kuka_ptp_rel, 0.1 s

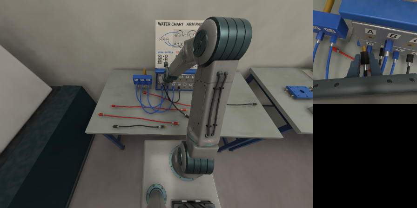R joints 1 25 12 121 5 0 -14, 600 98 967, 55 16 -82, 27 -96 0, 19. Torso joints 538. Base. Head 0 55. Camera -4 150 1538, 57 0 -82, 0 -100 0

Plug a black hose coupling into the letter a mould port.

PTP_REL {A1 -6.63, A2 0.97, A3 -6.58, A4 -0.27, A5 2.98, A6 -0.41, A7 2.12}
GRIP(0.4)
